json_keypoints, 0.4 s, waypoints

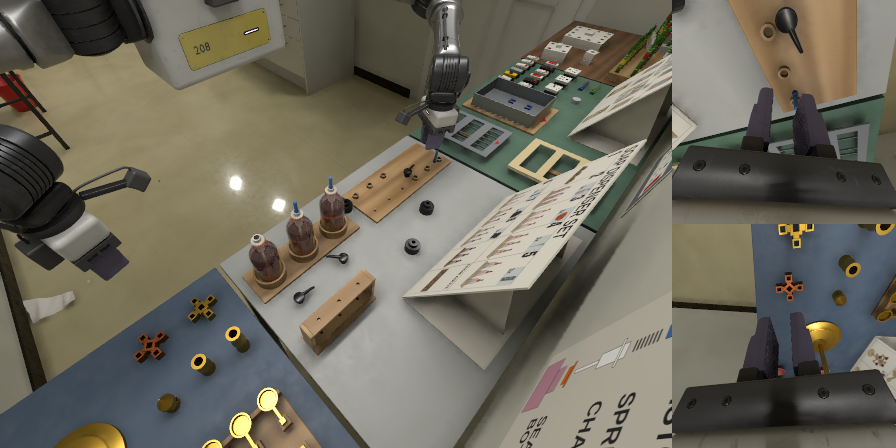R 378 -419 235, 0 0 -100, 97 26 0, 16. L 461 301 112, 0 0 -100, -86 50 0, 23. Base. Camera 789 -329 608, -47 41 -78, 69 73 -3
{"right": {"points": [378.0, -418.8, 355.0, 360.5, -423.5, 235.0, 395.4, -414.2, 235.0]}, "left": {"points": [461.2, 300.4, 232.0, 442.5, 311.5, 112.0, 479.8, 289.8, 112.0]}, "base": [0.0, 0.0, 0.000]}

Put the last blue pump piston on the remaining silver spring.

{"right": {"points": [378.1, -419.0, 355.1, 360.5, -423.7, 235.1, 395.4, -414.4, 235.0]}, "left": {"points": [465.7, 358.0, 191.6, 447.1, 369.4, 71.6, 484.4, 347.8, 71.6]}}
